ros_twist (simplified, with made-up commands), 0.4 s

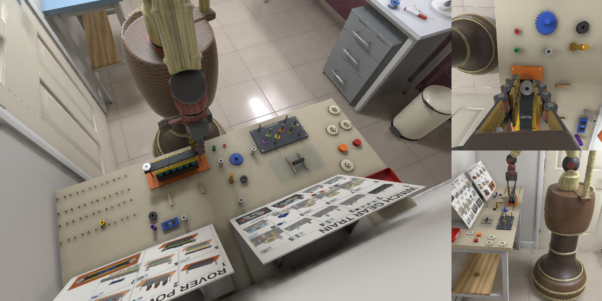R 460 -145 104, 0 0 -100, 99 -15 0, 23. Base. Camera 812 -298 774, -38 29 -88, 57 82 2

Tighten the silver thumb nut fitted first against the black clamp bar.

twist: {linear: {x: -0.002, y: -0.001, z: 0.000}, angular: {x: 0.00, y: 0.01, z: -2.09}}
gripper: {position: 0.000}
cmd_vel: {linear: {x: 0.000, y: 0.000}, angular: {z: 0.000}}
